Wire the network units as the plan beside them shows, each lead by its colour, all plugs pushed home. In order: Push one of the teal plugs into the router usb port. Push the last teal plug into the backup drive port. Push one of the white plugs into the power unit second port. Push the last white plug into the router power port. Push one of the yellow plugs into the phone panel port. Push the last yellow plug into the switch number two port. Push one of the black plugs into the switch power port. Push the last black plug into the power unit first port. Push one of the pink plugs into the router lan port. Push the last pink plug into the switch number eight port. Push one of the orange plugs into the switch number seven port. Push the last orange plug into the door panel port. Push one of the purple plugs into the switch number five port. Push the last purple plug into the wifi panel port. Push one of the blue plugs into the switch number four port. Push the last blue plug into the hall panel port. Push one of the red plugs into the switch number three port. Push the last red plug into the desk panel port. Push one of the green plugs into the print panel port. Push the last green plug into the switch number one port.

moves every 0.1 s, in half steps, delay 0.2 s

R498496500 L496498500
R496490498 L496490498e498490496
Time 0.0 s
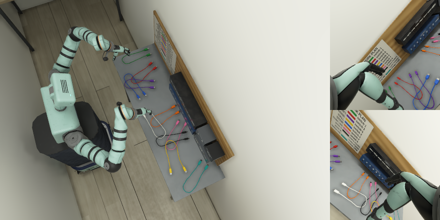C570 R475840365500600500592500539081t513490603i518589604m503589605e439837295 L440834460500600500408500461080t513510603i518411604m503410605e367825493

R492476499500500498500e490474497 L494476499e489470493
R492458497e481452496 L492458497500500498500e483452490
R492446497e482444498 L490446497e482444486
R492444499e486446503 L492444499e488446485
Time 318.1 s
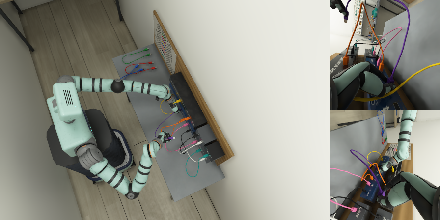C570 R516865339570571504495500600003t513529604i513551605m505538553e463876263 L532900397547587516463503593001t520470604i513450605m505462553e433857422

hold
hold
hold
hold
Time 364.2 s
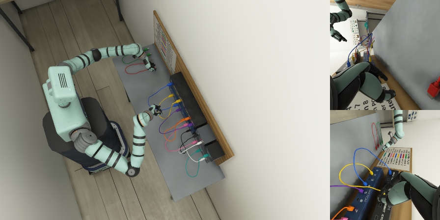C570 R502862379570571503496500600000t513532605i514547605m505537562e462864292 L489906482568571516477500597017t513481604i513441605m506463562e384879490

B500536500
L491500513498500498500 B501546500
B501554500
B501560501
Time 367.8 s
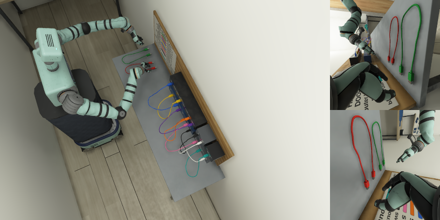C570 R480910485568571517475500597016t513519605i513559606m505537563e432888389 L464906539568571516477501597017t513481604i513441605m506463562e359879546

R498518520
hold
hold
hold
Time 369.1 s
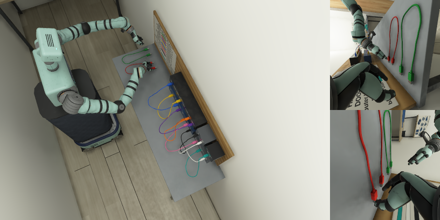C570 R483924493568571519474500596016t513519605i513559606m505537563e430889397 L464906539568571516477501597017t513481604i513441605m506463562e359879546

R502510498t500506500i500494500
R500500498500502500500t500506500i500494500
Rt501506500i501493500
Rt501506498i501492498
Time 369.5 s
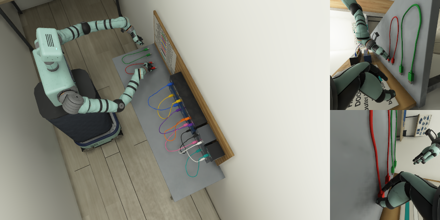C570 R483927494568571519474500597007t512526605i512554606m505537563e430889398 L464905539568571516477501597017t513481604i513441605m506463562e359879546

Rt502515494i503483493m500500498
Rt503522490i504477489m500500497
Rt503520492i504479491
Rt503523489i505475488m500500497
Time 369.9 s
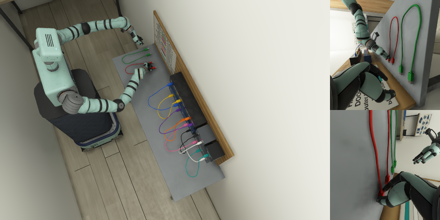C570 R483927494568571518474499597002t512529604i513552606m505537562e430889399 L464906539568571516477501597017t513481604i513441605m506463562e359879546

Rt503524489i504474487m500500497
hold
Rm500500497
hold
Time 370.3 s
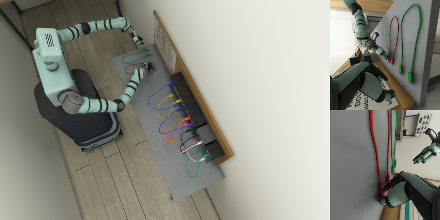C570 R484927494568571518474499597002t512530604i513551605m505537558e430890399 L464906539568571516477501597017t513481604i513441605m506463562e359879546

R499498494
R501484486m500500498
R505470475500504500500
R511474451500510500500t503518493i504480492m500500498
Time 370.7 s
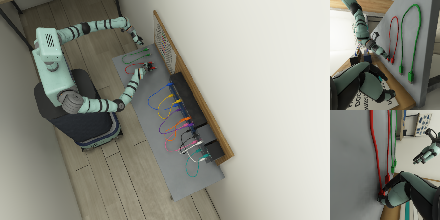C570 R484926493568571518475500597002t512530604i513551605m505537555e430890397 L464906539568571516477501597017t513481604i513441605m506463562e359879546

R515488428500512500500t502511497i502488496m500500498
R516492426500512500500t502514495i503485494m500501498
R516494440500510500500t502517494i503482493
R509496467500506500500t502520492i503480492
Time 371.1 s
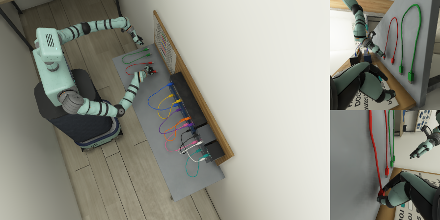C570 R487923478569571512483500599003t513529604i513551605m506538553e430892386 L464905539568571516477501597017t513481604i513441605m506463562e359879546

Rt502518493i503482493
Rt501512496i502488496
R498496500
hold
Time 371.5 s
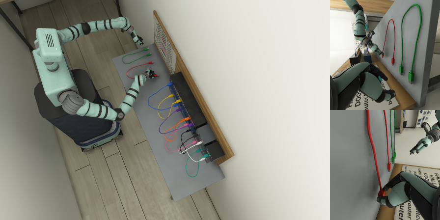C570 R488923476570571511485500599003t512529604i513551605m505538552e430892383 L464906539568571516477501597017t513481604i513441605m506463562e359879546

hold
L507506473
L516518444
L522524421
L524528405
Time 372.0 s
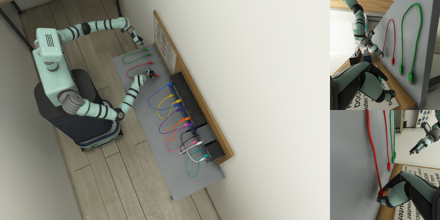C570 R488923476570571511485500599003t512529604i513551605m505538552e430892383 L465907535568571516477501597017t513481604i513441605m506463562e360880544

L528530399502498500500
L528532403
L522526419
L516520440
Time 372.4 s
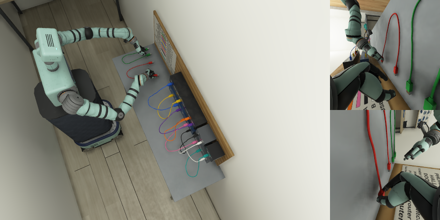C570 R488923476570571511485500599003t512529604i513551605m505538552e430892383 L471914515568571517476500597017t513481604i513440605m506463562e366885535

L507510467
hold
hold
hold
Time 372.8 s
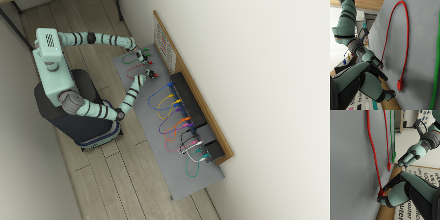C570 R488923476570571511485500599003t512529604i513551605m505538552e430892383 L475918504568571517476500597017t513481604i513440605m506463562e369887531

hold
L498496498
L498498498
L502512500
L508526501500498498500
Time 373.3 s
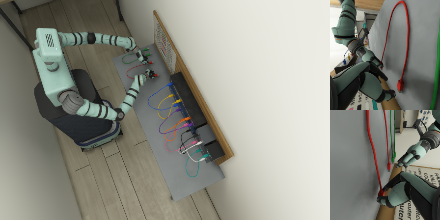C570 R488923476570571511485500599003t512529604i513551605m505538552e430892383 L474919504568571517476500597017t513481604i513440605m506463562e369887531

L510528501
L508528501t500497500i500502500
L504524500t500495500i500504500
L502520500t500495500i500504500
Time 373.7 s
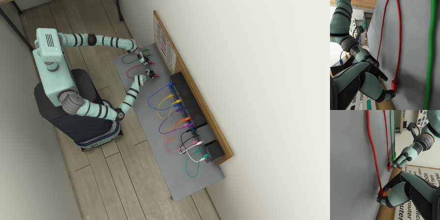C570 R488923476570571511485500599003t512529604i513551605m505538552e430892383 L477925505569571517475500597016t513481604i513441605m506463562e371888527

L500510500t500495500i500504500
Lt500496500i500504500
Lt501496500i501505500
Lt501496500i501506500
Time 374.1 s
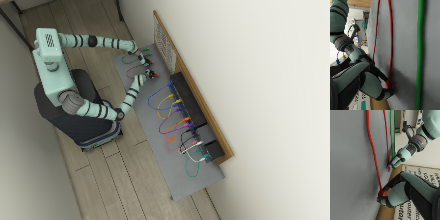C570 R488923476570571511485500599003t512529604i513551605m505538552e430892383 L477928505569570518475500597009t512476604i512444605m506463562e371889525

Lt501496500i501506500
L498502500t501496500i501507500
Lt501497499i501507498
Lt502487495i503516494m500500498
